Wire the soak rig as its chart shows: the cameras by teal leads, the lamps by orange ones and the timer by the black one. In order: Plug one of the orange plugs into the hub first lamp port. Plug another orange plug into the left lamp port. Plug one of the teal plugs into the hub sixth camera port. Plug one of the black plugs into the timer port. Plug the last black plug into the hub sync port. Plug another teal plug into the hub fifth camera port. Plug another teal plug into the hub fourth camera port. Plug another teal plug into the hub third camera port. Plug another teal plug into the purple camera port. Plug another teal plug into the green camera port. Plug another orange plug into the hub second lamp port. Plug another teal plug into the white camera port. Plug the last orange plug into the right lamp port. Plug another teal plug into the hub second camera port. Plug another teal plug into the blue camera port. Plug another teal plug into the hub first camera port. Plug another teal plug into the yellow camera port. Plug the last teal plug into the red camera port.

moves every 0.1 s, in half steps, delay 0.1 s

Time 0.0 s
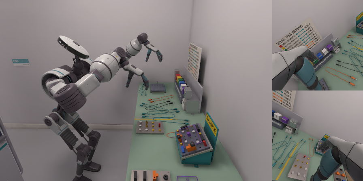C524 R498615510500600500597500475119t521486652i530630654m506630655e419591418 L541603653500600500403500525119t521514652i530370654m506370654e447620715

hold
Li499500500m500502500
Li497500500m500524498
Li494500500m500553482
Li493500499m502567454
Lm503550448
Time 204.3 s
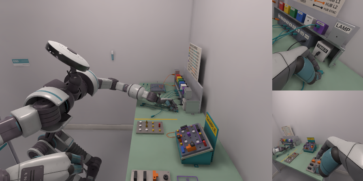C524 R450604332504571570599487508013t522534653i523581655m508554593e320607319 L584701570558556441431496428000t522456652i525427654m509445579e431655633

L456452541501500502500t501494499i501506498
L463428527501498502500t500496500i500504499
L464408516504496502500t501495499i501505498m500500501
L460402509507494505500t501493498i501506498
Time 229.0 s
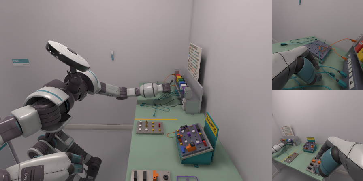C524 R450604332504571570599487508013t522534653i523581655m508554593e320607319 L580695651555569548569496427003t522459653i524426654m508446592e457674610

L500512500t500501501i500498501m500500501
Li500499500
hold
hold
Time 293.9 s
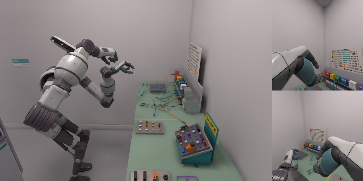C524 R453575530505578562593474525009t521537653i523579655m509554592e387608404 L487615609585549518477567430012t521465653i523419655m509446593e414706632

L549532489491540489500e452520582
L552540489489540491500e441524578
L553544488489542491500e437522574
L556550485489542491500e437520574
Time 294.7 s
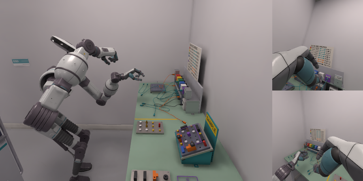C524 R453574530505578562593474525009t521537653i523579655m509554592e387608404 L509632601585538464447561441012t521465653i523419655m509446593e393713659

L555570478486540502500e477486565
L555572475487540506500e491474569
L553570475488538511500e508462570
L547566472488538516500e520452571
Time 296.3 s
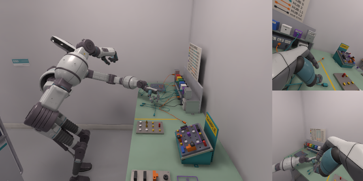C524 R453575530505578562593474525009t521537653i523579655m509554592e388608404 L537682576496553416401508510012t521465653i523419655m509446593e420665696

L519546476510522515500
L512536484509516511500
L508528488505510506500
L506512495
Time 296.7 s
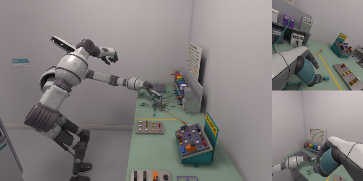C524 R453575530505578562593474525009t521537653i523579655m509554592e388608404 L540691572478557421403497524012t521465653i523419655m509446593e429665684

hold
hold
hold
L500500500501500502500
hold
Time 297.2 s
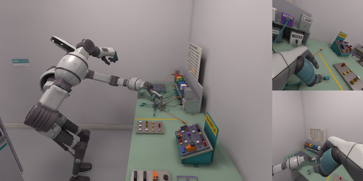C524 R453574530505578562593474525009t521537653i523579655m509554592e387608404 L540692571477557421403496525012t521465653i523419655m509446593e430666682

L492506485
L481514461500498500500e502500496
L473520442
L471524437500496500500
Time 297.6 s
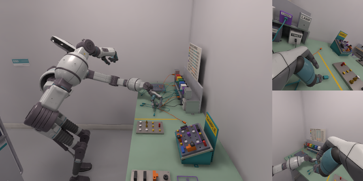C524 R453575530505578562593474525009t521537653i523579655m509554592e387608404 L538693568477558421403495525012t521465653i523419655m509446593e430666682

L478528450
L488530471
L496528490
L499530498
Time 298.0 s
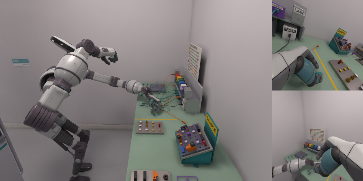C524 R453575530505578562593474525009t521537653i523579655m509554592e387608404 L534698558478558421403496523012t521465653i523419655m509446593e431668679

L500520500
hold
hold
hold
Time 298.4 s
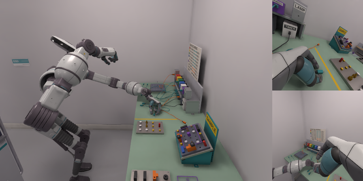C524 R453574530505578562593474525009t521537653i523579655m509554592e387608404 L534702558479557421403496523012t522465653i523419655m509446593e430670678

Lt499498500i499502500
Lt499494500i500505500
hold
Lt500495500i501506500
Lt499495500i501506500
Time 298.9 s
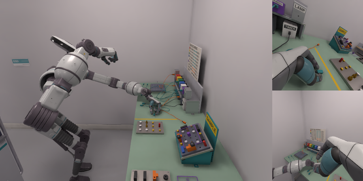C524 R453574530505578562593474525009t521537653i523579655m509554592e387608404 L534702558479557421403496523006t522461654i523423655m509446593e430670678

Lt499495500i501506500
Lt498495500i500506500
Lt498498499i500502499
Lt499493497i501507497m500500499
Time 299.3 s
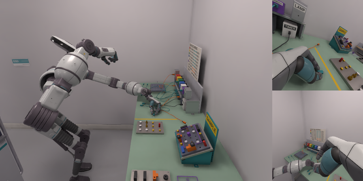C524 R453574530505578562593474525009t521537653i523579655m509554592e387608404 L534702558478557421403496523001t523458654i524428656m509446593e430670678

Lt500487496i502511496m500501496
Lt500484495i503514495
Lm500500496
Li502514495m500500496
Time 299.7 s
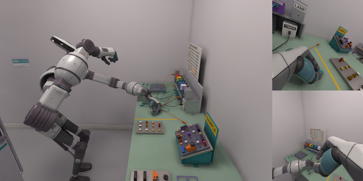C524 R453574530505578562593474525009t521537653i523579655m509554592e387608404 L534702558478557421403495523000t523457653i525429655m509447590e430670678

Lm500500496
Lm500500496
hold
Lm500500496
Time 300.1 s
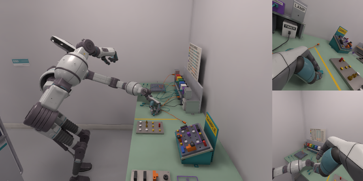C524 R453574530505578562593474525009t521537653i523579655m509554592e387608404 L534702558478557421403495523000t523457653i524429655m509447584e430670678

hold
hold
Lm500499498
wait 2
L501492504m500498498
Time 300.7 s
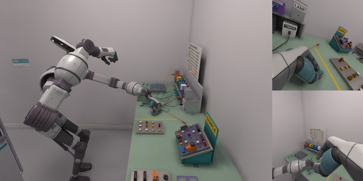C524 R453574530505578562593474525009t521537653i523579655m509554592e387608404 L534702558478557421403495523000t523457653i524429655m509446581e430670678

L502478509
L506456519502498499500t500488496i502511496e506472522
L508438527502496499500t500493498i501507498e507462529
L515418538502492499500e505454536
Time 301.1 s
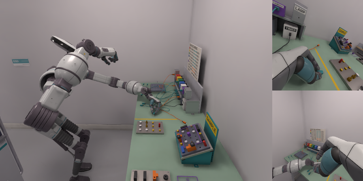C524 R453575530505578562593474525009t521537653i523579655m509554592e387608404 L534698559479558421403495523000t522457653i524429655m509444578e430668680

L520410547500490497500t501494498i501506498m500501501e500450540
L525404553502484496500e499446544
L529408557502478496500e496446544
L533412559503472495500
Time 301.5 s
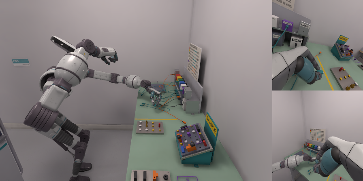C524 R453574530505578562593474525009t521537653i523579655m509554592e387608404 L539680568486559420401497515000t522457653i524428655m509444579e430658688

L537416560503468495500t501492498i501508498
L536422559503466495500t501493498i501507498
L536432556503462495500t501492498i501509498
L536444556505460496500t501490498i501510497
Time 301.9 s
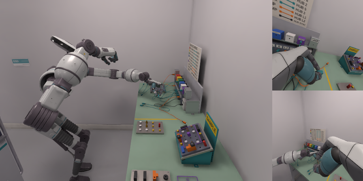C524 R453575530505578562593474525009t521537653i523579655m509554592e387608404 L545665579503560420400500497000t522457653i524428655m509445579e429648695

L534454550505460496500t502489497i502512496m500499499
L534462547505460496500t502487496i502513495
L531468544503460497500t502486496i502514495e505500493
L530474543503460497500e509500489
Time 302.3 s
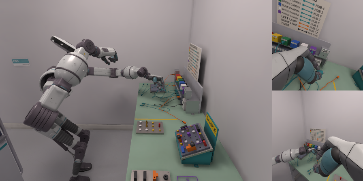C524 R453575530505578562593474525009t521537653i523579655m509554592e387608404 L554653592528562427406504467000t522457653i524429655m509444579e428647697

L527480540502458499500e511504485
L525488537502458499500
L523490535500458500500
L520498535501460502500
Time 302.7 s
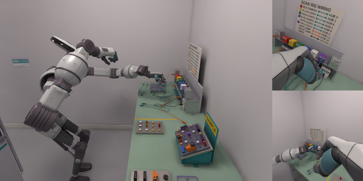C524 R453574530505578562593474525009t521537653i523579655m509554592e387608404 L560648601548562438419505442000t522457653i524429655m509444578e430647695

L521502532498460501500
L522506531498458501500e521506466
L524512530498458501500e524506460
L524514527497458500500e525506456
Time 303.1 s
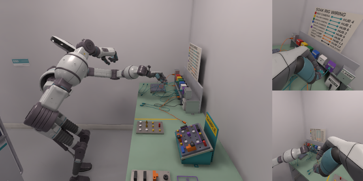C524 R453574530505578562593474525009t521537653i523579655m509554592e387608404 L565647609564561453438504421000t522457653i524429655m509444578e433649689

L525520526497460500500e526508453
L530524525497460500500
L535530522497458500500
L546538518497458500500
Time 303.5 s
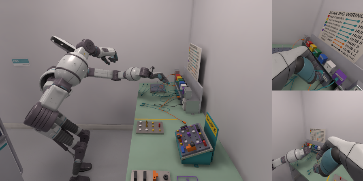C524 R453574530505578562593474525009t521537653i523579655m509554592e387608404 L571650616575560470462502408000t522457653i524429655m509444578e438650681

L557542514497460500500e538502416
L560542508497466500500e536496417
L558538502499474498500e532492421
L544530499500484500500
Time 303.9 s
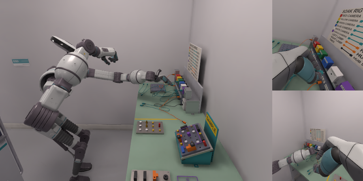C524 R453575530505578562593474525009t521537653i523579655m509554592e388608404 L582657621581558489488499401000t522457653i524429655m509444578e445651666

L530520498500492500500
L514512498501496502500
Lt503488496i502511496
L500502497t502493498i501507498
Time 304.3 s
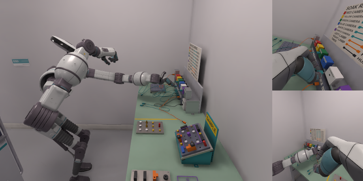C524 R453575530505578562593474525009t521537653i523579655m509554592e387608404 L589661621581558496495499400000t522457653i524429655m509444578e449650657

Lt502494498i501506498
Lm500501501
hold
L506502495500498500500
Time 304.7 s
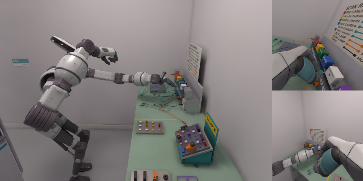C524 R453575530505578562593474525009t521537653i523579655m509554592e387608404 L589661621581558496496499400001t523457653i524428655m509444579e449650657

L515504490500496500500
L522504486499494498500
L525504486499494498500
L522502489502496499500i501507498
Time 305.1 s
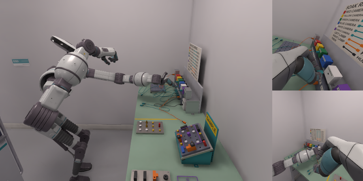C524 R453575530505578562593474525009t521537653i523579655m509554592e387608404 L591662620581558498498499400000t523457653i524428655m509445579e451649652

L517502493
L510502496500498500500i501506498
hold
hold
